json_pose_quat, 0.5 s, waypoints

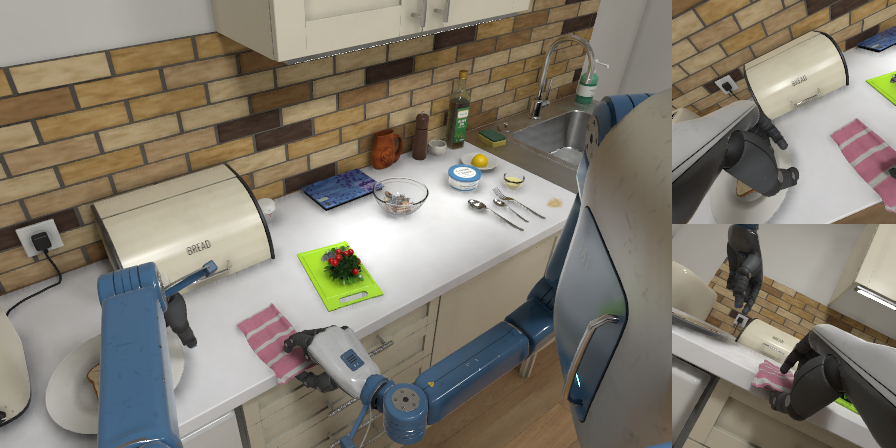R 597 -223 918, 69 -35 -63, 47 -44 76, 23, tips 21 35 176, 22 98 178, 8 62 105, -14 57 94, -30 56 84. L 804 -164 1039, -16 -16 -97, -72 69 0, 23, tips 22 -35 177, 22 -98 178, 9 -62 105, -14 -57 94, -30 -56 85. Camera 370 439 1765, 16 -80 -58, -98 -19 -2
{"right": {"position": [0.597, -0.223, 0.918], "rotation": [0.345, 0.810, 0.398, 0.258], "gripper": 0.023, "thumb": [0.021, 0.035, 0.176], "index": [0.022, 0.098, 0.178], "middle": [0.008, 0.062, 0.105], "ring": [-0.014, 0.057, 0.094], "little": [-0.030, 0.056, 0.084]}, "left": {"position": [0.804, -0.164, 1.039], "rotation": [0.106, 0.389, -0.914, 0.044], "gripper": 0.023, "thumb": [0.022, -0.035, 0.177], "index": [0.022, -0.098, 0.178], "middle": [0.009, -0.062, 0.105], "ring": [-0.014, -0.057, 0.094], "little": [-0.030, -0.056, 0.085]}}

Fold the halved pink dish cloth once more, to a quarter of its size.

{"right": {"position": [0.597, -0.223, 0.929], "rotation": [0.319, 0.822, 0.401, 0.248], "gripper": 0.022, "index": [0.022, 0.097, 0.178], "middle": [0.008, 0.062, 0.106], "ring": [-0.014, 0.058, 0.094]}, "left": {"thumb": [0.022, -0.036, 0.177], "index": [0.021, -0.097, 0.178], "middle": [0.009, -0.062, 0.106], "little": [-0.030, -0.055, 0.084]}}
